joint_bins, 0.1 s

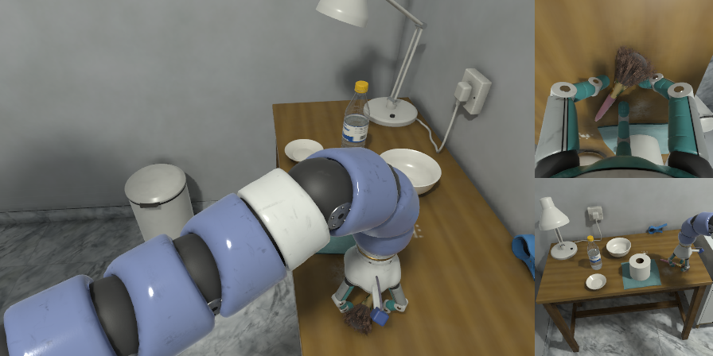R joints 2 24 -17 7 -8 -33 -112, 865 128 732, 4 5 -100, -78 63 0, 46, tips 0 -32 146, 27 15 146, -27 15 146. Torso joints 430. Camera 691 -217 1320, 2 76 -64, 100 -5 -3

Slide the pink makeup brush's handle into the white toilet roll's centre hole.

128 128 128 128 128 128 128 78 128 127 128 128 128 128 128 128 128 128
